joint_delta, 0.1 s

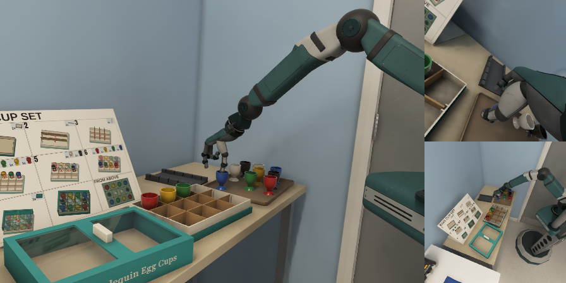R joints -42 47 85 11 1, 552 466 91, 0 0 -100, 75 67 0, 36, tips 15 12 124, 15 81 125, 6 44 74. Torso joints 618. Base. Camera -521 615 354, 98 -13 -16, -12 -99 6

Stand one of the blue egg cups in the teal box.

R535509481510496499t500500500i500500500m500500500 B500500500
